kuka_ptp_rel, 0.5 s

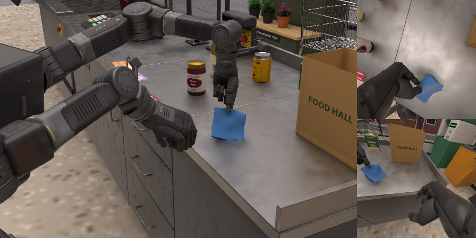R joints 107 23 -86 103 -110 61 -100, 510 79 117, -11 41 -91, 97 25 0, 27, tips 15 18 125, 15 76 125, 6 44 74, -10 40 66, -21 39 59. L joints -50 124 56 76 106 -88 112, 549 410 70, 8 -57 -82, 12 -81 58, 0, tips 14 -36 125, 17 -51 126, 7 -45 62, -10 -43 56, -22 -42 51. Torso joints 183. Camera 828 -712 568, -33 85 -42, 93 36 -2

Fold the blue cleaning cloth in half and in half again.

R: PTP_REL {A1 -0.48, A2 0.02, A3 -0.26, A4 -0.11, A5 -0.29, A6 -0.34, A7 -0.03}
R: GRIP(27.2)
L: PTP_REL {A1 -1.54, A2 -3.22, A3 -3.58, A4 -5.02, A5 0.04, A6 3.31, A7 -8.44}
L: GRIP(0.2)
SET_torso({t1 2.7})
